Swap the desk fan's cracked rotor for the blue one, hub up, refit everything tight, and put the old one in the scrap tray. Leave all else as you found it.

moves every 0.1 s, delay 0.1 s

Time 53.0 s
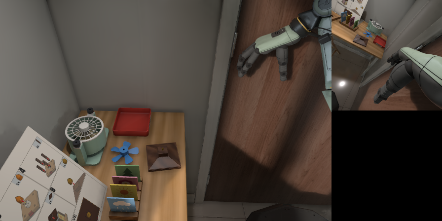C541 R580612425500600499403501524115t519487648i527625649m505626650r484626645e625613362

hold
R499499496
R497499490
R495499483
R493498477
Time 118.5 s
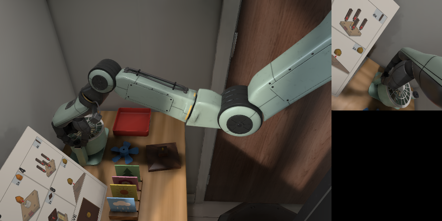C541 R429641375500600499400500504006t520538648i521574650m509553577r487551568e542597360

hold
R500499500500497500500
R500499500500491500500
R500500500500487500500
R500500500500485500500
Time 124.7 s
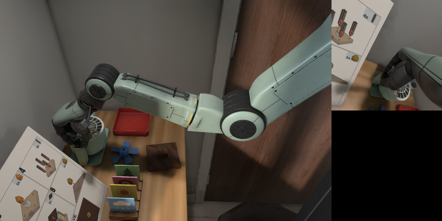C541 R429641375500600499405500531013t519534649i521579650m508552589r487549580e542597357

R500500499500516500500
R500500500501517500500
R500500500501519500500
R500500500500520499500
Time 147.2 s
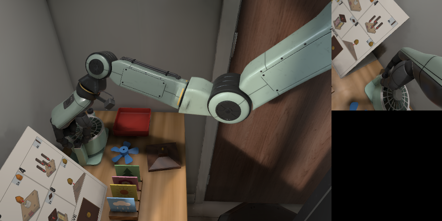C541 R429640376501600500406501466013t519534649i520579651m508552589r487548579e537592365

R500500499500519500500
R499500500500517500500
R500500500501517500500
R500500500501517500500
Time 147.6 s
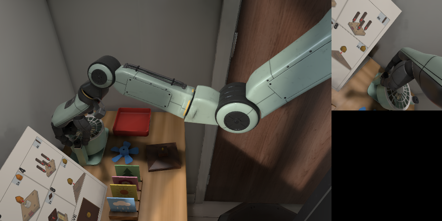C541 R429640375501600499400501496013t519534649i520579651m508552589r487548579e541596361

R500500499500516500500
R500501500500516500500
R500500500501516500500
R500500499501517500500
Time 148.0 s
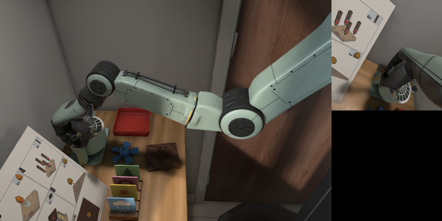C541 R429641375501600498402501522013t519534649i520579651m508552589r487548579e542597358

R500500500500517500500
R500500500500516500500
R500499500501517500500
R500500499501519500500
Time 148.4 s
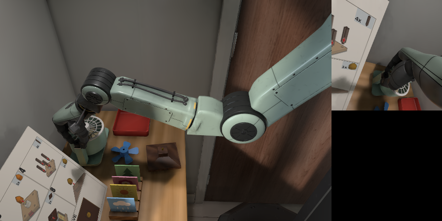C541 R429640375500600498411501546013t519534649i520579651m508552589r487548579e541597355

R500500500500520500500
R500500500500521500500
R499500500501521500500
R500500499500520499500
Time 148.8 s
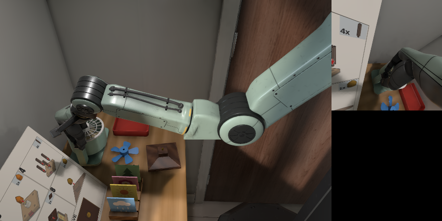C541 R429640375499600498430500571013t519534649i520579651m508552589r487548579e538595351

R500500500500520499500
R500500500501520500500
R500500500500519500500
R500500500500517499500
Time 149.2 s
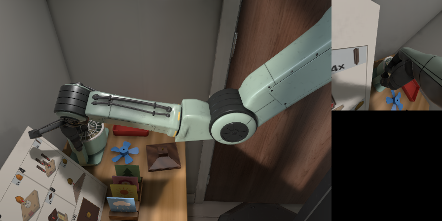C541 R428640375499600499455500589013t519534649i520579651m508552589r487548579e532590348

hold
R500500499500502500500
hold
hold
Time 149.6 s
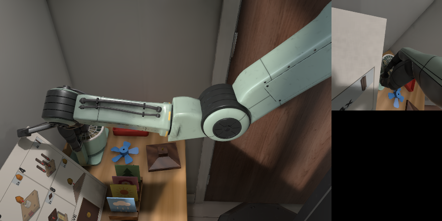C541 R428640374499600499470500595013t519534649i520579651m508552589r487548579e528587347

hold
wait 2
Rt500503500i501496500
Rt500506500i501493500
Rt500506500i501493500
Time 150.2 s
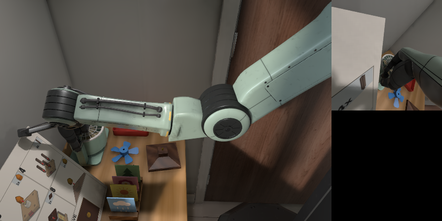C541 R428640374499600499470501595012t519534649i520579651m508552589r487548579e528587347

Rt500506499i500498499
Rt500504498i500494498
Rt500508497i501490497m500500498r500500498
Rt501511497i502487497m500500496r500500496
hold
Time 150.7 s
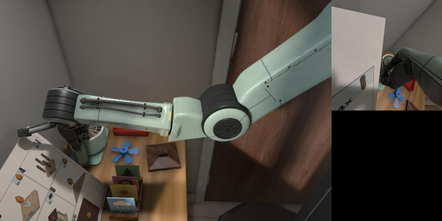C541 R428641374499600499470500595007t519538649i521575651m508552589r487548579e528587347

Rm500500496r500500496
Rm500500496r500500497
Rt501510497r500500497
Rm500500496r500501497
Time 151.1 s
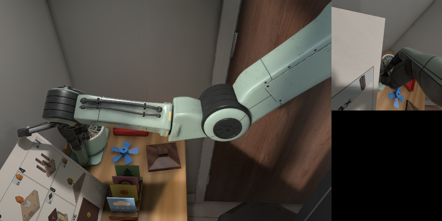C541 R428640374499600499470500595006t520538649i521575651m508553583r487549574e528587347

hold
Rm500500496r500501497
hold
Rm500501497r500501497
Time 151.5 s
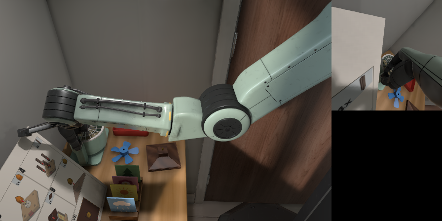C541 R428640374499600499470500595006t520538649i521575651m508553579r487550570e528587347

hold
hold
R500500500500498500500r500501499
R500500500500490499500
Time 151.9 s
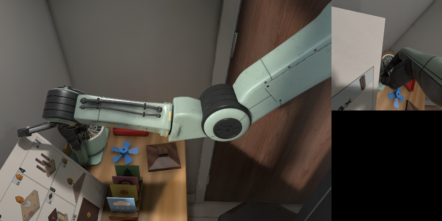C541 R428640374499600499470500595007t520538649i521575651m508554576r487551568e528587347

R500500500500483499500
R500500500500480500500t501509498i502490497m500500499
R501500500500480501500t501510497i502489496
R501500500499480500500
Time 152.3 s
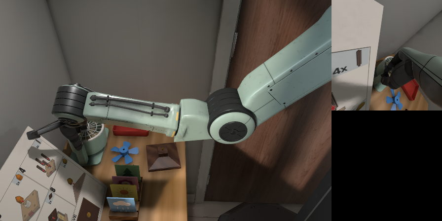C541 R428641374500600500449500586007t520538649i521574651m508554576r487551567e533591349

R500500500499480500500
R500500500500480500500
R501499500500481500500
R501499500500481501500
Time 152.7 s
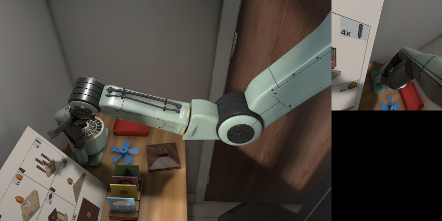C541 R429641375500600499425501567007t520538648i522574650m508554575r487551567e538595352

R500499500499480501500
R500499500499481500500
R500499500500482500500
R500499500500483500500
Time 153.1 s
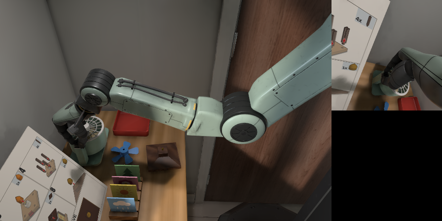C541 R429641375500600499409501542007t520538648i522575650m508554575r487551567e542597355

R500499500499484500500t501509498i501490498
R500499500499484500500t501508498i501491498
R500499500500484500500t500505499i500494499m500500501r500500501
R501500500500483500500m500500503r500499502
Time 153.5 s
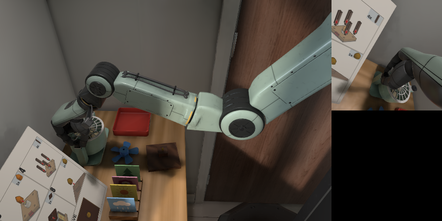C541 R429640375501600499401501517007t520538648i521574650m508554575r487551567e542597358

R501500500499482500500r500499503
R500500501499482500500m500500503r500499503
R500500500500481500500t500507499i501492498
R500500500500481500500t500508498i501491498m500500501r500501500
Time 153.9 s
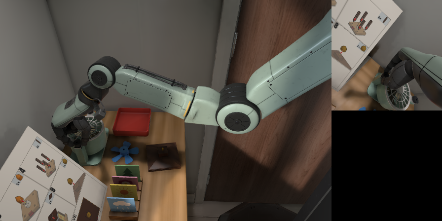C541 R429640375501600500401501489008t520537649i521575651m508553578r487550570e540595362

R500500500499481500500t501509497i502490497m500500499r500501498
R500500501499482499500t501511497i502489497m500500498
R500500501500483499500m500501497r500500498
R501499500500484500500
